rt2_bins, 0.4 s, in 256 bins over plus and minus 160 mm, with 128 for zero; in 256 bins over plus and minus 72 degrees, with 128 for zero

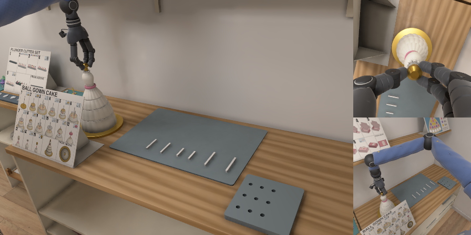R 792 9 332, 2 0 -100, 98 19 2, 17, tips 0 -19 174, 15 22 178, -15 19 177. Base. Camera -149 -1113 788, 72 49 -49, 52 -85 -10

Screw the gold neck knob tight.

0 128 128 128 128 128 127 251 128 128 128 128 128 128 128 127 127 128 128 128
